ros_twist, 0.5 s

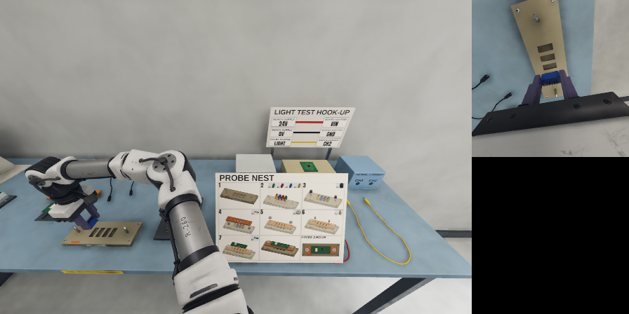R 600 515 94, 1 0 -100, -100 -1 -1, 35. Base. Camera 258 2 608, 82 2 -57, 2 -100 0

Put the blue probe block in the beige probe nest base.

twist: {linear: {x: 0.000, y: 0.000, z: -0.040}, angular: {x: 0.00, y: 0.00, z: 0.00}}
gripper: {position: 0.025}
cmd_vel: {linear: {x: 0.000, y: 0.000}, angular: {z: 0.000}}
